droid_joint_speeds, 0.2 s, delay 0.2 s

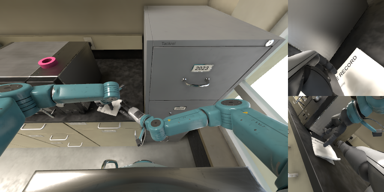R joints 61 22 -106 114 -14 -59 86, 382 67 931, 32 27 -91, 70 58 42, 29, tips 55 104 75, 27 143 98, 4 153 102. L joints 76 34 -97 107 49 -109 145, 439 228 952, 0 1 -100, -33 -94 -1, 42, tips 15 -7 124, 15 -85 125, 6 -44 75. Torso joints 399. Camera 116 -1 1450, 63 -1 -78, -2 -100 0

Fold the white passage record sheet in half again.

[0.00, 0.00, 0.00, 0.00, 0.00, 0.00, 0.00, 0.70, 0.000, 0.000, 0.000, 0.000, 0.000, 0.000, 0.000, 0.000, 0.000, -0.12, -0.05, -0.05, -0.14, -0.11, 0.12, 0.00, 0.56, 0.000, 0.000, 0.000, 0.000, 0.000, 0.000, 0.000, 0.000, 0.000, 0.000]
